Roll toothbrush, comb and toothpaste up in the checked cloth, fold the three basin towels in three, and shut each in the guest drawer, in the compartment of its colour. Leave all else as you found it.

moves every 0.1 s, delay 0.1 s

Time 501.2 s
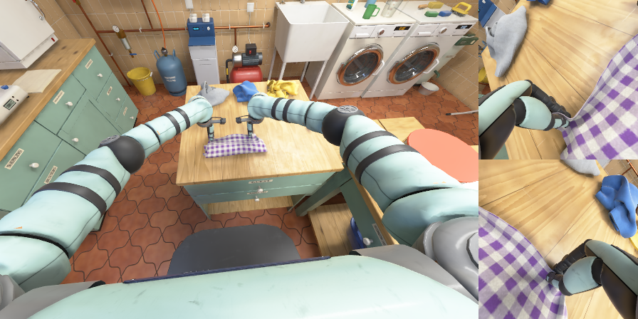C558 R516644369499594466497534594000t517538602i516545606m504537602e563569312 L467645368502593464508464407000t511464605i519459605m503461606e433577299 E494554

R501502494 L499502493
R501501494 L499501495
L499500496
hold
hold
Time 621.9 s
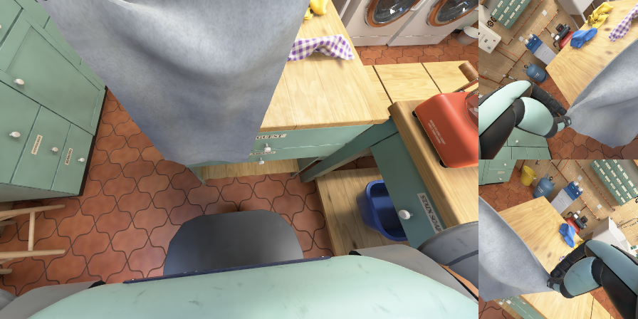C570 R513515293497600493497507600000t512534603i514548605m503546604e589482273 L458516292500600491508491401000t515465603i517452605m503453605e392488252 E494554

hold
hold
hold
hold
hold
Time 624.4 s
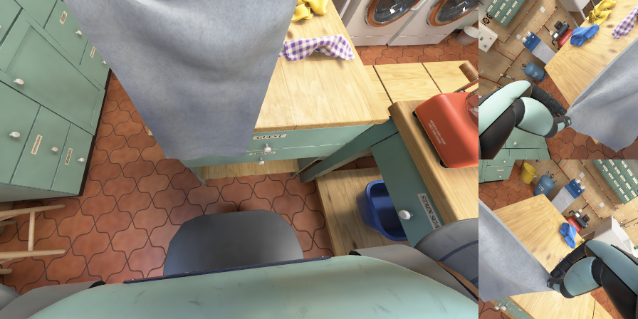C570 R513520304498600491497509600000t512534603i514548605m503546604e588487278 L456520302500599489508489401000t515465603i517452605m503453605e392491256 E494554

R499506516 L498506516
R499507518 L497508518
R499508520500500500500 L496509520500500500500
R498508521499500500500 L497509521499500500500
R498509520e494514514 L498510521
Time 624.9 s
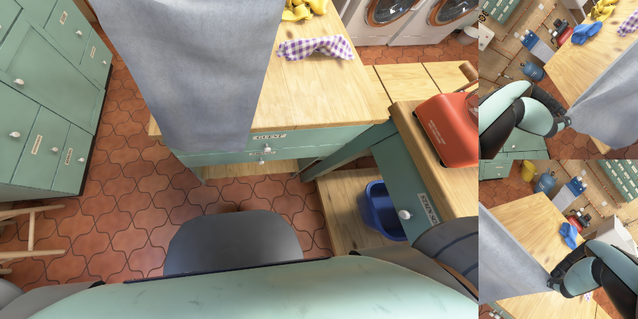C570 R513525315498599489497511599000t512534603i514548605m503546604e587491283 L455525313500599487508487401000t515465603i517452605m503453605e393495261 E494554

R498510519500500500500 L499510521500500500500
R498510518500500500500 L499509520500500500500
R499510518 L499508519
R499510519500500500500 L498509519500500500500
R498510519499501500500 L498510520499500500500
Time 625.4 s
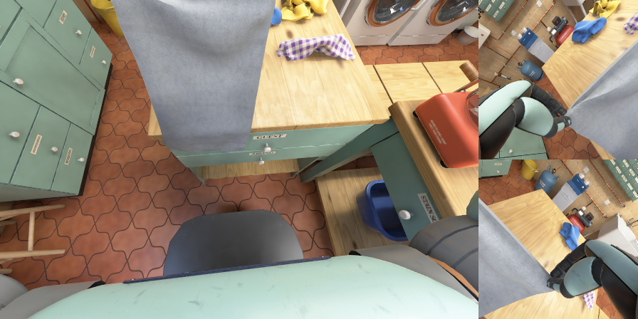C570 R512531326498599487497513599000t512534603i514548605m503546604e584497289 L454531324500599486508486401000t515465603i517452605m503453605e395499268 E494554

R497511519 L498510520
R498512519 L498512520
R498514518 L498515519
R498516517 L498516518
R499516518 L499517519
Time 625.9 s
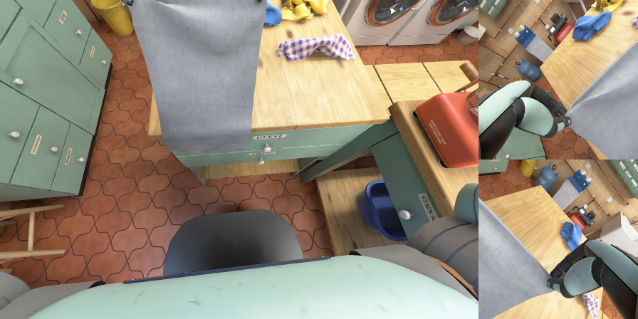C570 R511538337498599486498514599000t512534603i514548605m503546604e581503294 L453539336500599484508484402000t515465603i517452605m503453605e398504274 E494554

R499516519 L498517519
R500516519 L498517518
R500515519 L498516518
R500515519 L499515518
R499515519 L500516517
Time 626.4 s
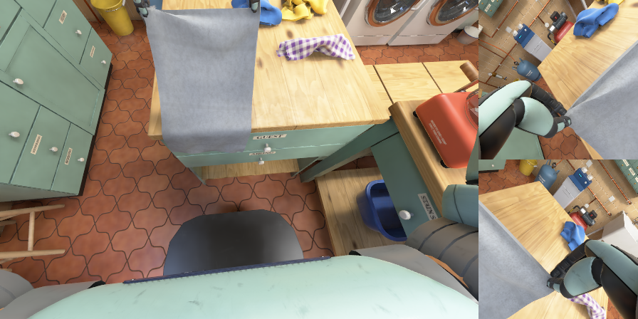C570 R510548349498599486498514599000t512534603i514548605m503546604e578511299 L452549347500599484508484402000t515465603i517452605m503453605e400511280 E494554

R500516518 L499516516
R500517516 L499518516
R500518514 L499520516501500500500
R499518513502500500500 L499519515502500500500
R499518513 L498517515
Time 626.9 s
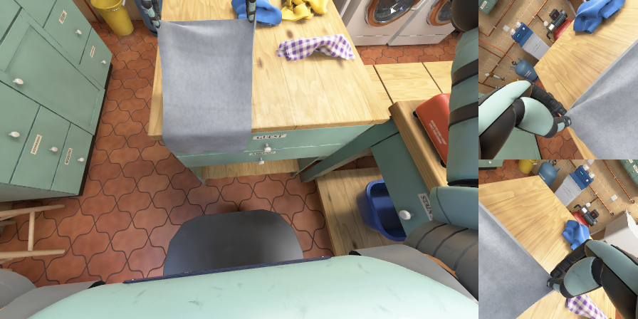C570 R510559359498599486498514599000t512534603i514548605m503546604e574518302 L452560357500599485508485402000t515465603i517452605m503453605e404518285 E494554

R499518514 L499517515
R498518515502500500500 L499517515502500500500
R498519515 L499518515
R498518515 L498517514
R498519515502500501500 L498517514502500500500
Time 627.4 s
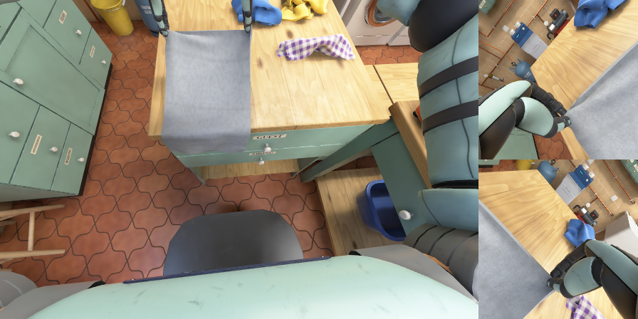C570 R509570368499599488498512599000t512534603i514548605m503546604e569526305 L451571367500599486508486401000t515465603i517452605m503453605e408526289 E494554

R498519515 L499517514
R499515514 L499515512
R499513512502500500500 L499513510502500500500
R499512511 L499512509
R500512510502500500500 L499511510
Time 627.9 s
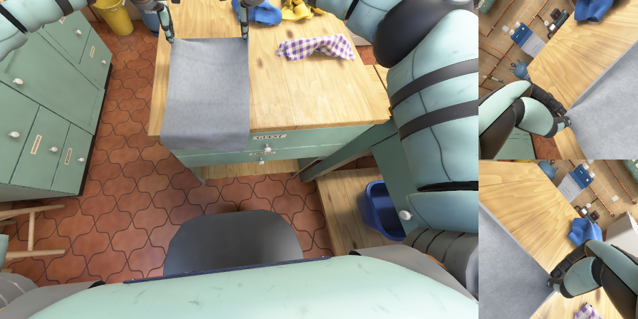C570 R508580376498600490497510600000t512534603i514548605m503546604e563534306 L450581374500599489508489401000t515465603i517452605m503453605e412533292 E494554

R500512509 L500512511502500500500
R499512509502500500500 L499512512
R499512509 L498511511502500501500
R500511508 L498510509
R501506504501500500500 L499505504
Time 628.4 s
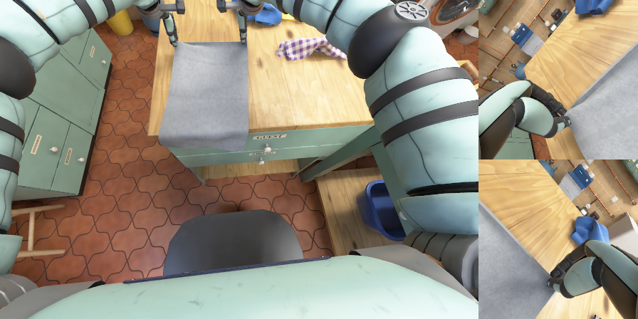C570 R508588382498600492497508600000t512534603i514548605m503546604e556539307 L449588381499600491508491401000t515465603i517452605m503453605e418538294 E494554

hold
L500498498
R500497497501500500500 L500498498
R500498498
hold
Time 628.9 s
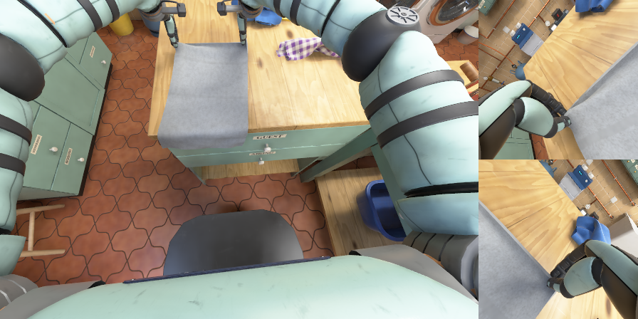C570 R508589383498600493497507600000t512534603i514548605m503546604e555540307 L449589382499600491508491401000t515465603i517452605m503453605e420539295 E494554

hold
hold
hold
hold
hold
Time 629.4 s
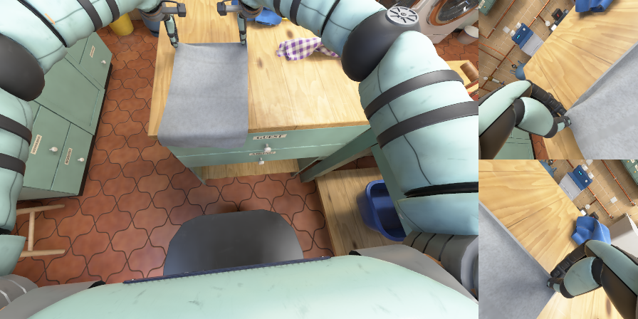C570 R508589384498600493497507600000t512534603i514548605m503546604e555540307 L449589382499600491508491401000t515465603i517452605m503453605e420539295 E494554

hold
hold
hold
hold
hold
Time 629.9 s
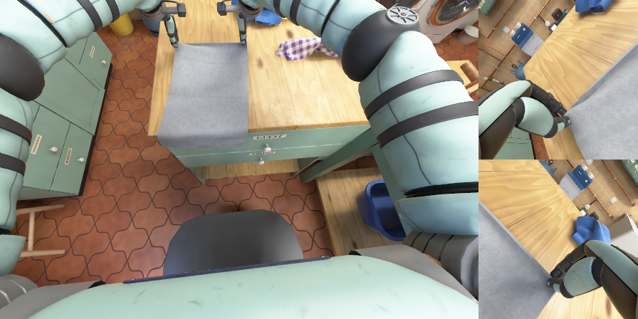C570 R508589384498600493497507600000t512534603i514548605m503546604e555540307 L449589382499600491508491401000t515465603i517452605m503453605e420539295 E494554

hold
hold
hold
R500499501501499501500 L500498500501499500500
R498500505503498501500 L500498501502498500500
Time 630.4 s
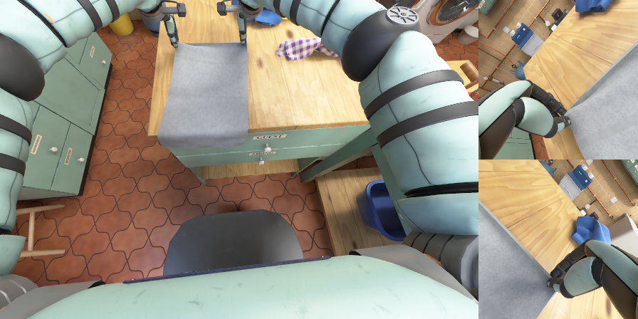C570 R508589384498600494497506600000t512534603i514548605m503546604e555540307 L449589383499600491508492401000t515465603i517452605m503453605e420539295 E494554

R498500507503498500500 L500499501503498500500
R499499508503498500500 L499500501503498500500
R499498507504498501500 L499500501502498500500
R499498506504499501500 L500499501502499501500
R499499506503498500500 L500499501503498501500
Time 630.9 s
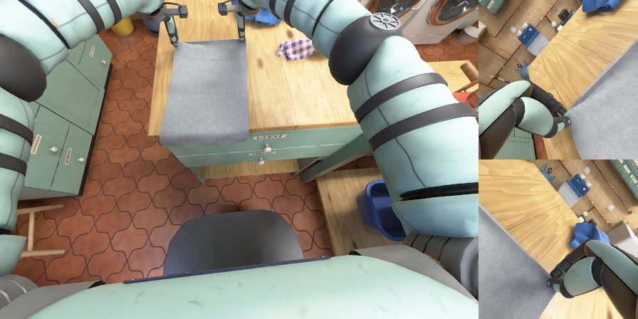C570 R507590389497600499493501600000t512534603i514548605m503546604e550542306 L449590384500600496512496401000t515465603i517452605m503453605e420540295 E494554

R498499506503498500500 L500499501
R498499506504498501500 L499499502502498500500
R499499505504498501500 L499499502503498500500
R500500502e470503492 L500499501503498501500
R501500499502500500500e468502490 L500499501
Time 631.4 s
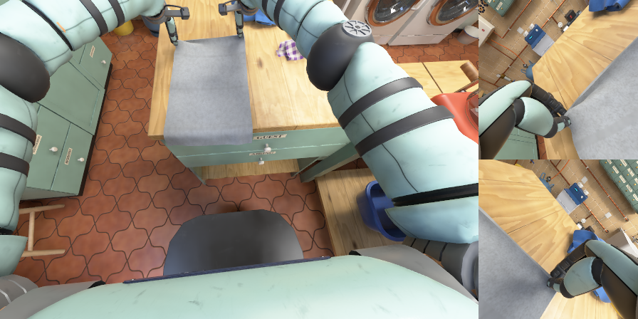C570 R505591395496600504490495599000t512534603i514548605m503546604e541543305 L448590386499600500516501401000t515465603i517452605m503453605e421540295 E494554

Re481502494 L500499500501499500500
R503498495
hold
hold
hold
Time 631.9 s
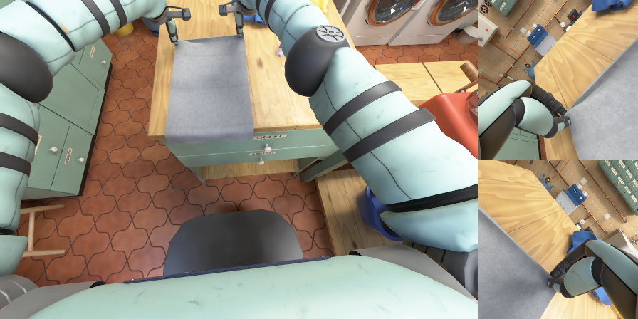C570 R505591395496600505490494599000t512534603i514548605m503546604e531543302 L448591387498600502517502401000t515465603i517452605m503453605e421541295 E494554

hold
hold
L500498497
hold
hold
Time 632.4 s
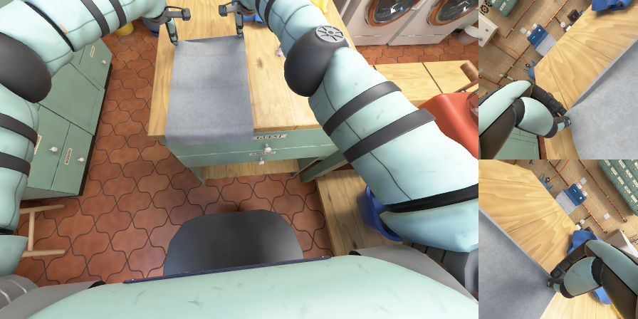C570 R506591395496600505490494599000t512534603i514548605m503546604e531543302 L448591387499600502517502401000t515465603i517452605m503453605e421541295 E494554

L501498498
hold
hold
hold
hold
hold
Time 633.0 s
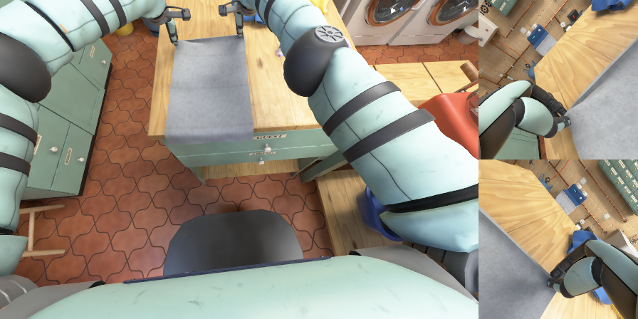C570 R505591395496600505490494599000t512534603i514548605m503546604e531543302 L448591387498600502517502401000t515465603i517452605m503453605e421541295 E494554

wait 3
L500500498500501500500
L500502498
L500503499500501500500
L501503499501502500500
L501502498
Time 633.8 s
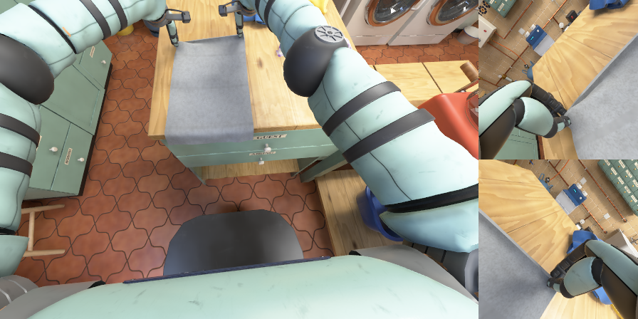C570 R505591395496600505490494599000t512534603i514548605m503546604e531543302 L448592387499600502515502401000t515465603i517452605m503453605e421541295 E494554

L500502498500501500500
L500501499t499487495i500512495m501505498
L501499500t498498499i500504498m501500499
L501498500t497509501i500495500m501494500
L500498501t497507502i500498500m500497500
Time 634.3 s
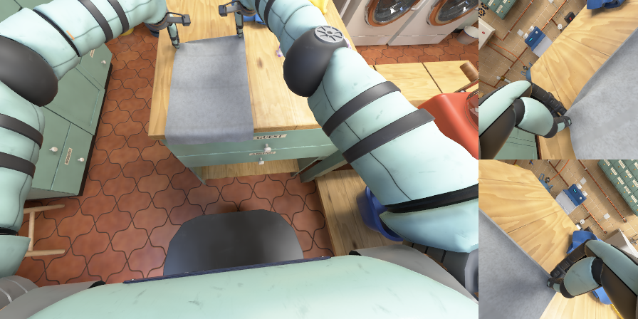C570 R505591395496600505490494599000t512534603i514548605m503546604e531543302 L448594388499600502514502401002t515466603i518451606m503452605e422543296 E494554

L500498501t497513501i500493499m500492500
L501498500t498508501i500497500m500497500
L500498500t499512500i500492500m500493500
L500498500t500502500i500498500m500498500
L500498500t501505500i500494500m500493500
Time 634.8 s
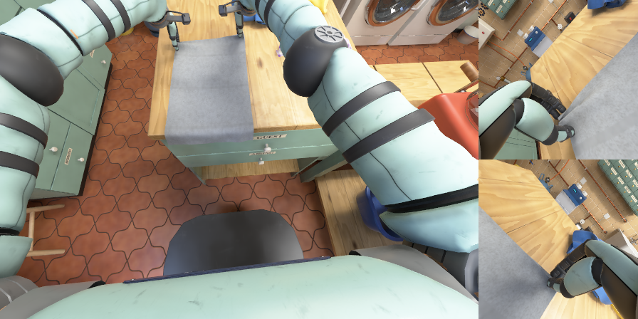C570 R505591395496600505490494599000t512534603i514548605m503546604e531543302 L448594389499600502514502401024t512480605i518443605m503444605e423543296 E494554

L500497500t501500500i500498500m500498500
L500494500t500506500i500493500m500493500
L501490500t500501500i500498500m500498500
L502489500t500506500i500493500m500493500
L502489501t500501500i500499500m500498500
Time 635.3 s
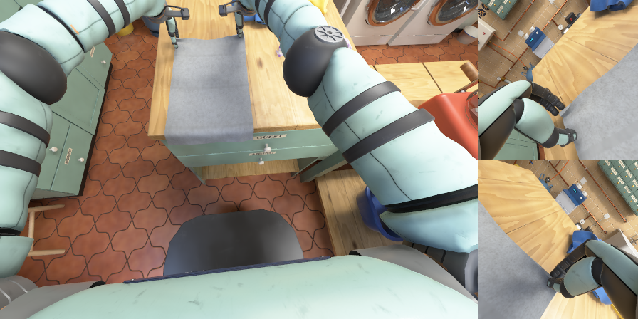C570 R505591395496600505490494599000t512534603i514548605m503546604e531543302 L448591390499600502514502401033t512484605i518438605m503438605e425542296 E494554

L501488501t500505500i500495500m500495500
L501489501
L500493500
hold
hold
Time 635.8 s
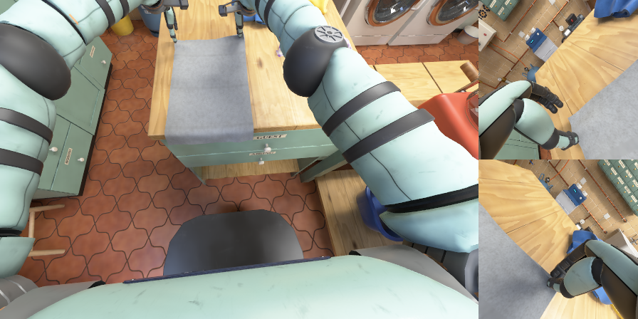C570 R505591395496600505490494599000t512534603i514548605m503546604e531543302 L448587392499600502514502401043t512488605i518433605m503432605e428541297 E494554

L502501499500501500500t500498500i500502500m500502500
L502504501499502500500t501494500i500503500m500501500
L502506502498503500500t500497500i500502500m500502500
L502505502t500495500i500505500m500505500
L502504501499502500500i500505500
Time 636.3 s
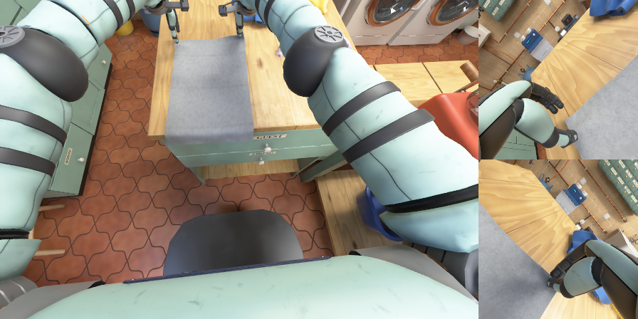C570 R505591395496600505490494599000t512534603i514548605m503546604e531543302 L449590394499600499510500401038t513485605i518435605m503434605e433542298 E494554

L502505499499502500500m500505500e538505501
L501505496t501493499i500504500m500502500e533504500
L501503495t500499500i500501500m500501500e520503499
L500502494
L499502494i500499500
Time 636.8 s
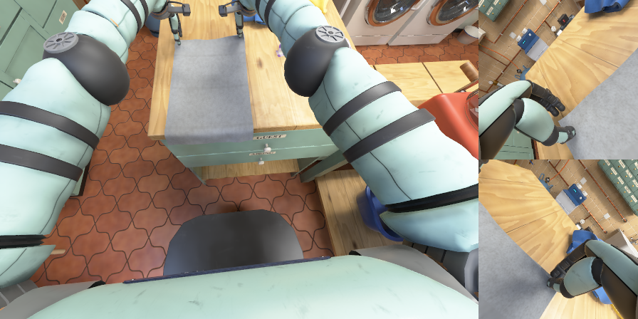C570 R505591395496600505490494599000t512534603i514548605m503546604e531543302 L449593395499600498508498400027t513480604i518440605m503439605e448544298 E494554

L500502495t500502500e494504500
Re507502502 L500501495
Re508502503 L499502494e500504499
L499502493e507504499
L500502494e505504499
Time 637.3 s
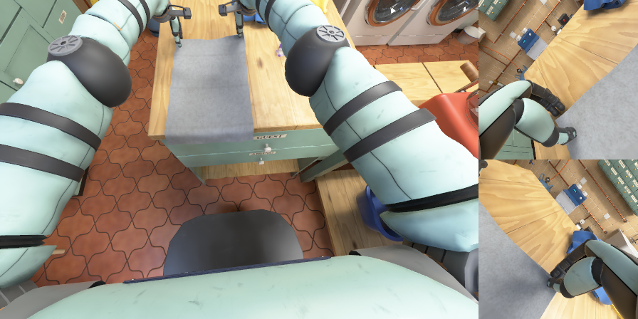C570 R505591395496600505490494599000t512534603i514548605m503546604e532543302 L449595395499600498509499400029t513481604i518440605m503439605e448545298 E494554

Le500505500
Re505502502 Lt499503501
Lt499504501
Lt499504501
hold
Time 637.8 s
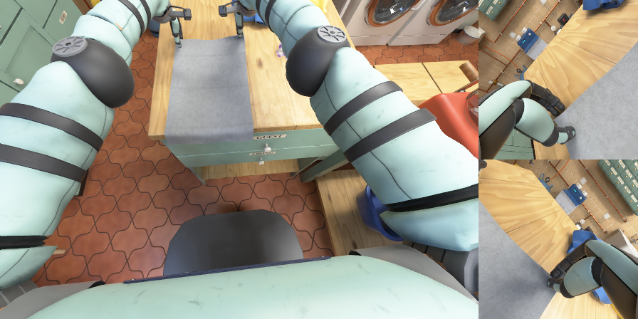C570 R505591395496600505490494599000t512534603i514548605m503546604e532544303 L449595395499600498509498400028t513480604i518440605m503439605e449545298 E494554

Lt500501500i500502500m500503500
Lt500498500m500501500
Lt501492499i500506499m500503500
Lt500499500i500501500m500501500
Lt500495499i500504499m500503499
Lt500491498i500506499m500504499
Lt501490498
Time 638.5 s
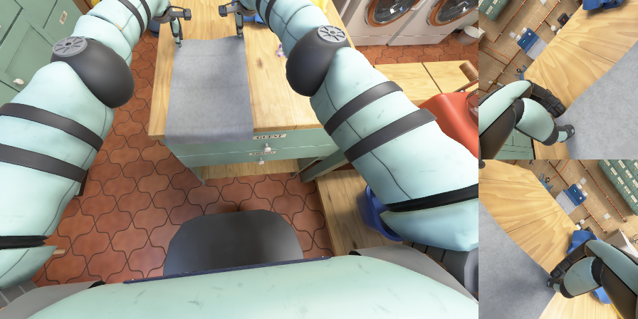C570 R505591395496600505490494599000t512534603i514548605m503546604e532544303 L449595395499600498509498400022t513477604i518443605m503442605e449545298 E494554

Lt501484495i500510497m500505498
L499501496t502480493i499513496m500507498e489503500
Lt502478491i499515495m500508498e487503501
L499501495t502485494
Lt502489496i500511497
